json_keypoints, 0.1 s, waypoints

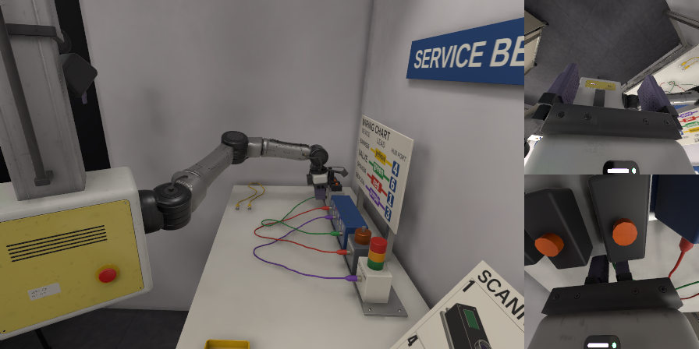R 141 -835 919, -7 -10 -99, -86 51 0, 14. L 449 -7 1310, 0 0 -100, 0 -100 0, 94. Base. Camera -691 -114 1401, 83 -45 -34, -48 -88 0
{"right": {"points": [149.3, -822.9, 1037.9, 155.8, -844.1, 918.8, 126.9, -826.9, 918.9]}, "left": {"points": [448.9, -7.4, 1430.3, 449.0, -64.1, 1310.1, 449.1, 49.9, 1310.4]}, "base": [0.0, 0.0, 0.000]}

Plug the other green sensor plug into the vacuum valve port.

{"right": {"points": [148.0, -824.5, 1037.7, 148.1, -844.0, 918.8, 130.8, -834.0, 918.8]}, "left": {"points": [448.2, -9.3, 1431.0, 448.3, -66.3, 1311.0, 448.3, 47.7, 1311.0]}, "base": [0.4, -0.3, -0.001]}
